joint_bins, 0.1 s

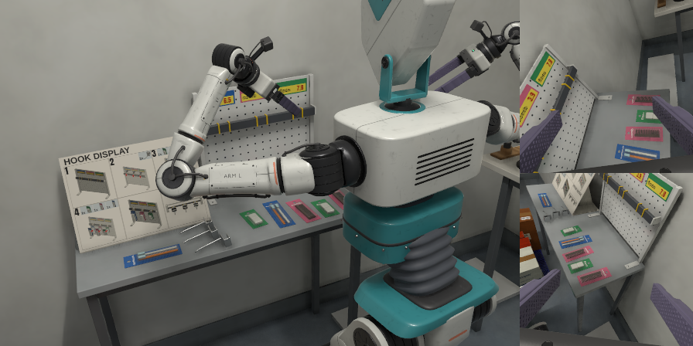R joints -37 70 95 125 -50 96 -15, 289 -335 397, 53 58 -63, 76 -65 4, 128. L joints 77 59 -26 122 -69 84 -18, 393 140 433, 37 -71 -59, -92 -21 -33, 128. Torso joints 305. Base. Camera -649 733 804, 80 -40 -45, -47 -88 -6

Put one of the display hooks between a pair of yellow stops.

128 128 128 128 128 128 128 255 126 130 129 129 129 127 126 175 128 128 128 128
